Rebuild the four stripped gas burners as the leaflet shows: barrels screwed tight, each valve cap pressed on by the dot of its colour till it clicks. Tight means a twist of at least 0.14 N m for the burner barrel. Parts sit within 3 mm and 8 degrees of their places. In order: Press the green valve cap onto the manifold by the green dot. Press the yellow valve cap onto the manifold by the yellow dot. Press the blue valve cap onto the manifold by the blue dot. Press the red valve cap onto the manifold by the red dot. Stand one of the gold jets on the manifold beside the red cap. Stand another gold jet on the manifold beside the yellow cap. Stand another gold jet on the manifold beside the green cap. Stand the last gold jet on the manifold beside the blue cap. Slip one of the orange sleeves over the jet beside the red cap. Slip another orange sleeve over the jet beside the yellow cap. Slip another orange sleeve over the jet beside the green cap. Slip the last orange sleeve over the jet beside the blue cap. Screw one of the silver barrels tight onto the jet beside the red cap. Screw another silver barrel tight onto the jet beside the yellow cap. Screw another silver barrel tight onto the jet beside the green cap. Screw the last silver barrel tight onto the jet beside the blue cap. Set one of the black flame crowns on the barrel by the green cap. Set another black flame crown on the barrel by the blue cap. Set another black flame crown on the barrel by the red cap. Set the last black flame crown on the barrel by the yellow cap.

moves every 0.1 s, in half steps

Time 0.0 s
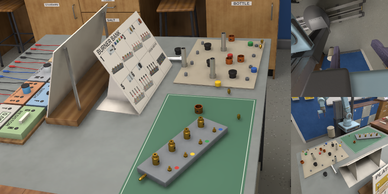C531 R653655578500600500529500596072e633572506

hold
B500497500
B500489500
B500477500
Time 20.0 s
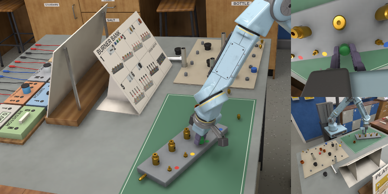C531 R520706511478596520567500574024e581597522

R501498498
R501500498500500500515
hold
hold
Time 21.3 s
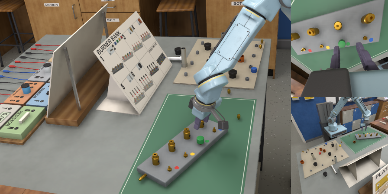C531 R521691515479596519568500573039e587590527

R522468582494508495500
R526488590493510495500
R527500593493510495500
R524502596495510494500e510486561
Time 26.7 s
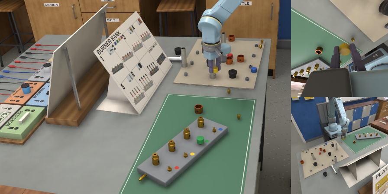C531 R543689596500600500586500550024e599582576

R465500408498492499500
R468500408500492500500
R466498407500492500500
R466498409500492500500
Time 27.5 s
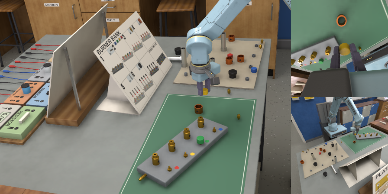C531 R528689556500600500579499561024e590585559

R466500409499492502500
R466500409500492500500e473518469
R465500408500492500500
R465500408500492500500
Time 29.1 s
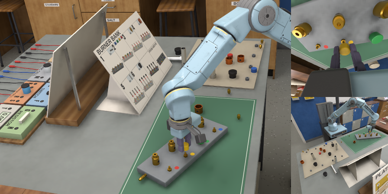C531 R507701496500600500567500574024e568608529

R500510500
hold
hold
R501504498
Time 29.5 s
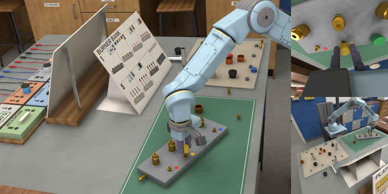C531 R506703496499600500568500574024e568608529

R501506498
R500506497
R498506499
R500508500
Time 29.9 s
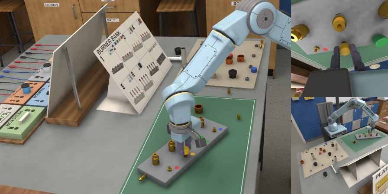C531 R506704496500600500567500574024e567609528

R500506500
R500506500
R500506500
hold
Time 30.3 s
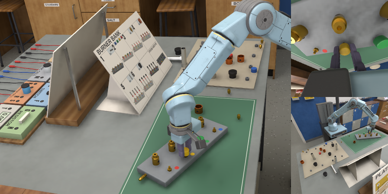C531 R506706496500600500568500574024e567610528

hold
hold
R500504500
R500506500
R500508500
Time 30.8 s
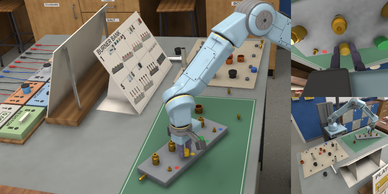C531 R506706496500600500567500574024e566610528

R500506500
R500510500
R500512500
R500516500
R499516502
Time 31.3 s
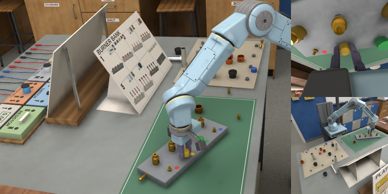C531 R506707496500600500568500574024e566610528

hold
hold
R500510500
R500506500
R500502500
R500498500
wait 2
R500500500
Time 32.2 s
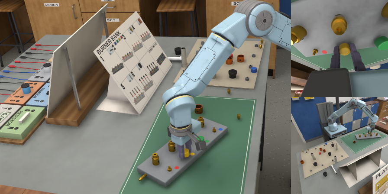C531 R506707496500600500568500574024e566610528

R500502500500500500514
hold
hold
R500502500
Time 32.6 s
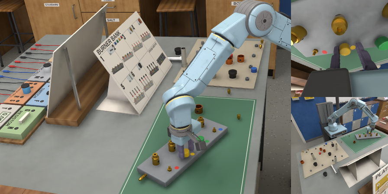C531 R506707496499600500568500574038e566610528

hold
hold
hold
R500482500
R500462500
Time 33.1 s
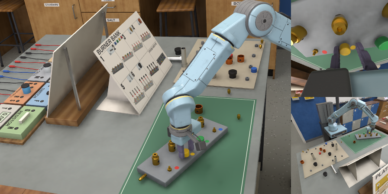C531 R506706496500600500568500574038e567610528

R499444502
R503436507
R516438529e527460531
R532450555e535450544
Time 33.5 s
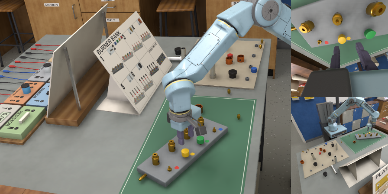C531 R507694497499600500568500574038e572602532

R544474576
R552494582
R555500584
R553498585
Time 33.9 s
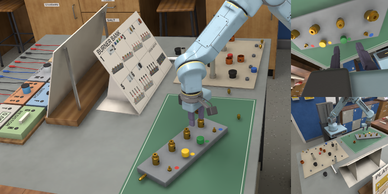C531 R519690516499600500568501574038e581592542

R553498585
R553502585
R554502586
R555500584
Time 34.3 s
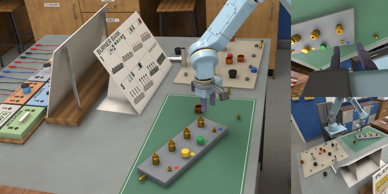C531 R529690532499600500568501574038e590585551

R554498586
R552498589
R552498589
R554500586
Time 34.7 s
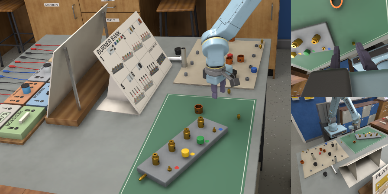C531 R542689554499600500568501574038e599580559

R556500587
R554500586
R553500585
R554500583
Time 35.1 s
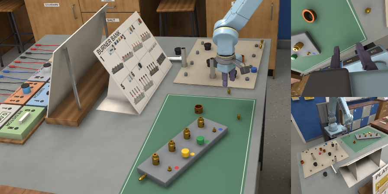C531 R554689573499600500567501574038e607577566

R554500583
R553500585
R553502587
R554502586501500498500
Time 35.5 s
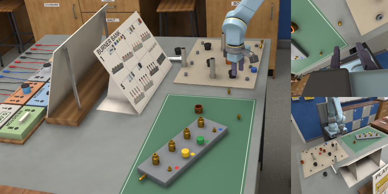C531 R566690591499600500567501574038e614575572

R554498583
R554496583e530500534
R554496583
R553498585
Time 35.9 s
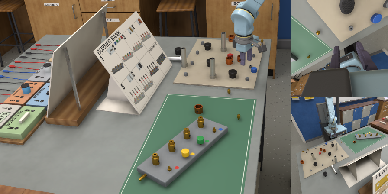C531 R576689607500600500567500574038e620575579

R550500585
R548508584
R544528573
R534548556
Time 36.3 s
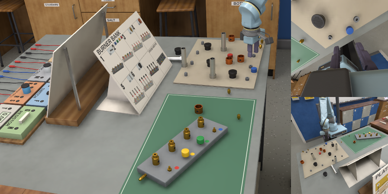C531 R588692627500600500567500574038e622578588

R517558532
R507556510
R501544498
R500532497
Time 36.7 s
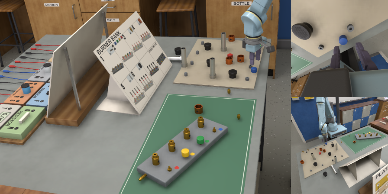C531 R591702632500600500567500574038e618583597

R500516497500500500500
hold
hold
hold
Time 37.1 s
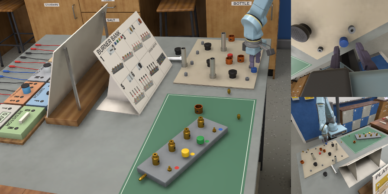C531 R591705631500600500567500574038e618584599

R499508502
R497516500
R497520500
R498520499
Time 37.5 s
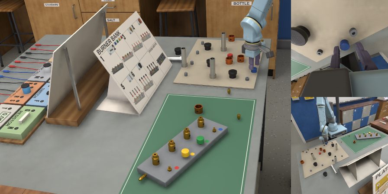C531 R590708631500600500567500574038e616586600

R500520500
R502518501
R502514501
R500510500
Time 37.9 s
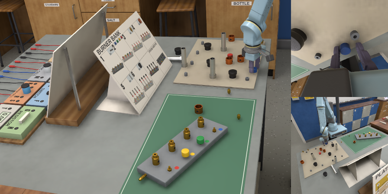C531 R590712631500600500567500574038e614588603

R500506500500500500477
hold
hold
hold
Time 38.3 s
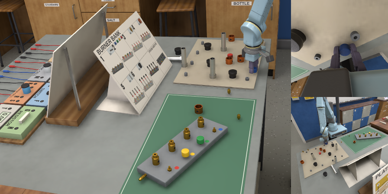C531 R591713631500600500567500574024e614588603

hold
hold
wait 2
R500484500
R498464499
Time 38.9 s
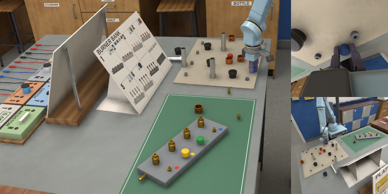C531 R590711631500600500567500574024e614588603

R500448500
R498440499
R494434488
R485434470
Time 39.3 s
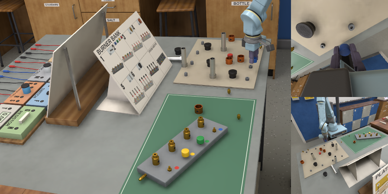C531 R590698630500600500567500574024e620581594

R471452445
R458474425
R452490416
R454498413
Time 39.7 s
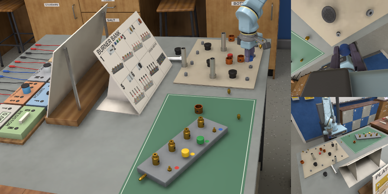C531 R582691615500600500567500574024e620576582

R453500412
R451500411
R449500409
R451502413
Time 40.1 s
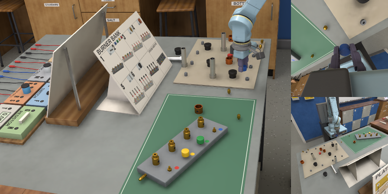C531 R571691596500600500567500574024e615575573

R451502411
R451502411
R454502413
R454500413
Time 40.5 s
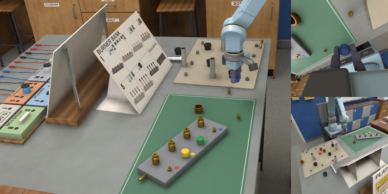C531 R562692579500600500567500574024e609576566

R453500412
R453502412e468510477
R453502412
R453502412
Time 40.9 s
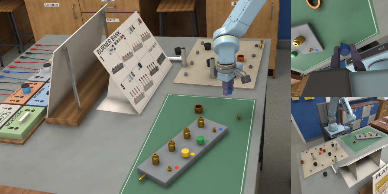C531 R550692557500600500567500574024e602578560

R452502409
R454502410
R454500413
R456500421
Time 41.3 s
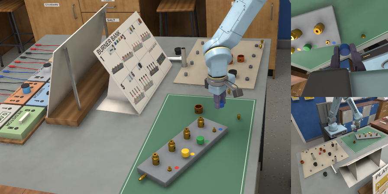C531 R540692537500600500567500574024e594582551

R464514437
R473530449
R484540471
R491540491
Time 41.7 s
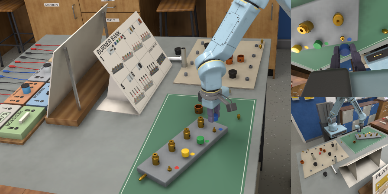C531 R534698526500600500567500574024e586587545

R497532500
R500524500
hold
R500502500
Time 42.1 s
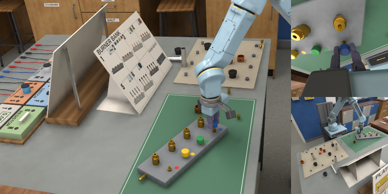C531 R533703526500600500567500574024e583590545

hold
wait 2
R500504500
R501506498
R503508500
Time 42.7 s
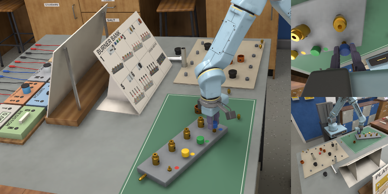C531 R533704526500600500567500574024e582590545

R502506501
R499506502
R499506502
R500506500
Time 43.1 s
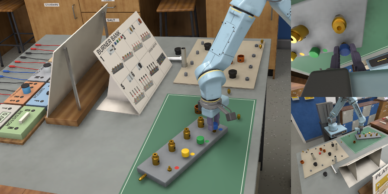C531 R533705526500600500567500574024e582591544

R500506500
hold
hold
hold
R500502500
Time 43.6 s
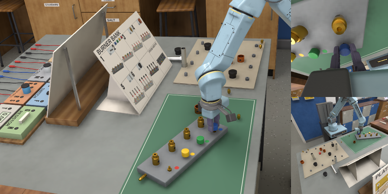C531 R533706526500600500567500574024e581591544

R500506500
R500508500
R500508500
R500508500
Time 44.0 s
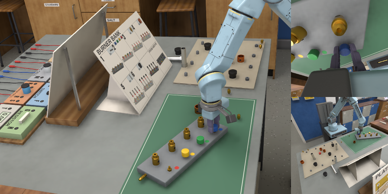C531 R533707526500600500567500574024e580592544

R500510500
R500514500
R500516500
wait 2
R500510500
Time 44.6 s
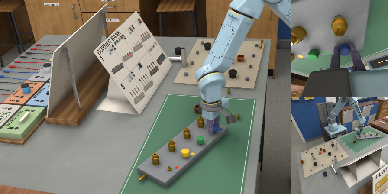C531 R533707526500600500567500574024e580592544

R500506500
R500502500
R500498500
R500496500
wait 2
R500498500
R500500500500500500514
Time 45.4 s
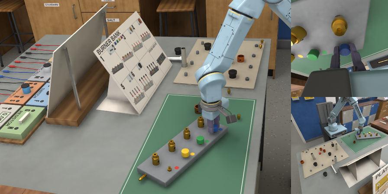C531 R533707526500600500567500574024e580592544

hold
hold
hold
hold
hold
